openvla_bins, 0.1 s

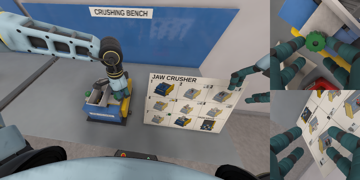R 355 4 291, 1 61 79, -42 -72 55, 36, tips 19 -26 131, 19 26 131, -19 26 131, -19 -26 131. L -72 22 442, 0 61 79, -53 -68 52, 28, tips 19 22 131, 19 -21 131, -19 -23 131, -19 21 131. Camera 548, 0 -61 -80

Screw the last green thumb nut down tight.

128 128 128 128 128 128 84 128 128 128 128 128 128 128 128 128 128 128 128 128 128 128 128 128 128 56 128 126 127 128 131 127 128 131 127 128 125 127
